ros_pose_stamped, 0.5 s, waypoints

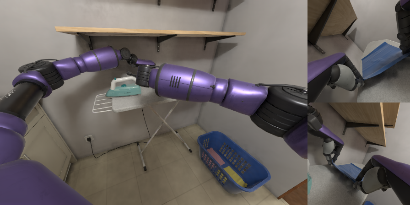R 895 276 947, 53 12 -84, 82 -32 47, 0, tips 25 70 218, 29 92 220, 11 79 110, -18 75 98, -39 73 89. L 1067 446 948, 32 -12 -94, -78 53 -34, 0, tips 26 -69 219, 29 -92 220, 11 -79 110, -18 -75 98, -39 -73 89. Camera 202 38 1257, 78 36 -51, 41 -91 -1
right_pose: {position: {x: 0.8950, y: 0.2761, z: 0.9471}, orientation: {x: 0.769, y: 0.573, z: 0.260, w: 0.113}}
right_gripper: {position: 0.0000}
right_thumb: {thumb_x: 0.0254, thumb_y: 0.0700, thumb_z: 0.2185}
right_index: {index_x: 0.0288, index_y: 0.0923, index_z: 0.2205}
right_middle: {middle_x: 0.0111, middle_y: 0.0788, middle_z: 0.1096}
right_ring: {ring_x: -0.0179, ring_y: 0.0751, ring_z: 0.0980}
right_little: {little_x: -0.0390, little_y: 0.0732, little_z: 0.0889}
left_pose: {position: {x: 1.0666, y: 0.4461, z: 0.9477}, orientation: {x: -0.467, y: 0.867, z: -0.133, w: 0.114}}
left_gripper: {position: 0.0000}
left_thumb: {thumb_x: 0.0255, thumb_y: -0.0687, thumb_z: 0.2192}
left_index: {index_x: 0.0289, index_y: -0.0918, index_z: 0.2204}
left_middle: {middle_x: 0.0115, middle_y: -0.0790, middle_z: 0.1095}
left_ring: {ring_x: -0.0179, ring_y: -0.0752, ring_z: 0.0981}
left_little: {little_x: -0.0388, little_y: -0.0731, little_z: 0.0887}

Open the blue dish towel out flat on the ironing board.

right_pose: {position: {x: 0.8760, y: 0.2949, z: 0.9219}, orientation: {x: 0.779, y: 0.570, z: 0.246, w: 0.085}}
right_gripper: {position: 0.0001}
right_thumb: {thumb_x: 0.0293, thumb_y: 0.1034, thumb_z: 0.2057}
right_index: {index_x: 0.0347, index_y: 0.0593, index_z: 0.2067}
right_middle: {middle_x: 0.0111, middle_y: 0.0786, middle_z: 0.1097}
right_ring: {ring_x: -0.0175, ring_y: 0.0751, ring_z: 0.0976}
right_little: {little_x: -0.0382, little_y: 0.0732, little_z: 0.0890}
left_pose: {position: {x: 1.0473, y: 0.4664, z: 0.9222}, orientation: {x: -0.423, y: 0.898, z: -0.101, w: 0.074}}
left_thumb: {thumb_x: 0.0295, thumb_y: -0.1038, thumb_z: 0.2062}
left_index: {index_x: 0.0350, index_y: -0.0588, index_z: 0.2068}
left_middle: {middle_x: 0.0115, middle_y: -0.0790, middle_z: 0.1094}
left_ring: {ring_x: -0.0179, ring_y: -0.0753, ring_z: 0.0981}
left_little: {little_x: -0.0377, little_y: -0.0726, little_z: 0.0887}
